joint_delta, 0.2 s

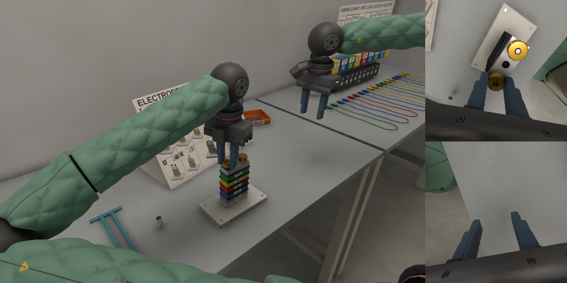R joints 126 29 -102 110 -59 86 -36, 631 7 221, 0 0 -100, 93 38 0, 46. L joints 105 68 -79 131 111 -105 -164, 530 308 166, 0 0 -100, -77 -64 0, 25. Torso joints 477. Camera -14 489 561, 83 -22 -51, -26 -96 -2

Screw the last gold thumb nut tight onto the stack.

L500501500500500500501515
